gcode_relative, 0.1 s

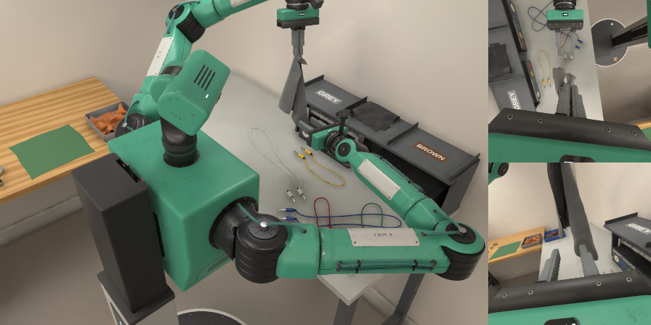R 541 55 1147, 20 97 -11, 98 -20 -3, 34. L 554 134 1353, -8 -20 -98, -92 39 0, 2. Base. Camera -308 -653 1891, 49 59 -64, 77 -64 0

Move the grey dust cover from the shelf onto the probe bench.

T1 G91 G1 X1.1 Y3.3 Z1.4
T2 G91 G1 X-0.5 Y-0.1 Z0.3 A0.0 B0.2 C-4.1 S0.0
